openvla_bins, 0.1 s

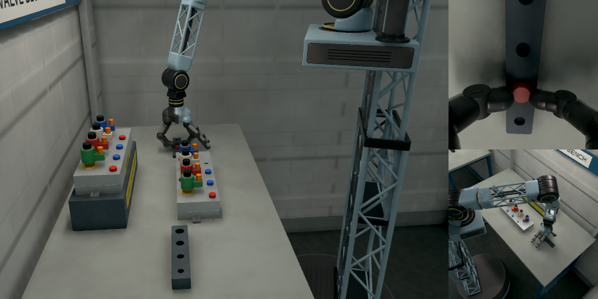R -189 -12 1717, -1 92 39, 99 -3 11, 15, tips 0 -22 157, 30 121 160, 0 16 159, -30 120 161. Base. Camera 684, 1 -92 -39

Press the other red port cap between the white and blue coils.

128 128 128 128 128 128 0 128 128 128 128 128 128 128 128 128 128 127 129 128 128 128
